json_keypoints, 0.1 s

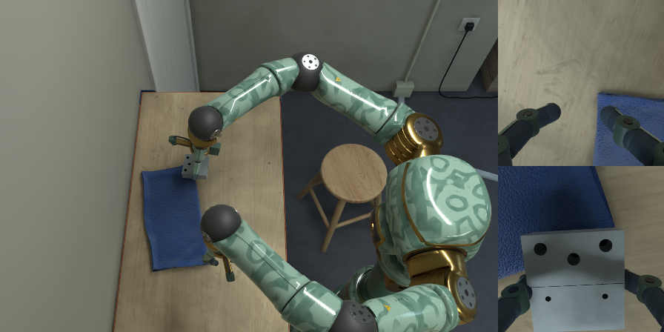R 488 -155 64, 17 -2 -98, -11 -99 0, 43, tips 0 -30 97, 0 24 96. L 420 90 125, 0 0 -100, 98 18 0, 22, tips 0 17 96, 0 -17 97. Camera 381 429 1088, -1 -49 -87, -100 0 1
{"right": {"points": [467.2, -151.9, 182.5, 491.5, -123.2, 64.2, 484.9, -186.0, 64.5], "thumb": [0.0, -29.7, 96.6], "index": [0.0, 24.3, 95.9]}, "left": {"points": [419.7, 89.8, 244.7, 440.8, 93.5, 124.8, 399.1, 86.0, 124.7], "thumb": [0.0, 16.6, 96.4], "index": [0.0, -16.6, 96.6]}}

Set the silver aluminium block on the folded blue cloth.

{"right": {"points": [493.0, -103.1, 181.6, 516.8, -81.6, 63.5, 511.7, -129.6, 63.6], "thumb": [0.0, 10.8, 75.7], "index": [0.0, -21.9, 60.0]}, "left": {"points": [419.9, 90.5, 244.6, 440.9, 94.2, 124.6, 399.3, 86.7, 124.6], "thumb": [0.0, 17.1, 96.0], "index": [0.0, -16.7, 96.5]}}
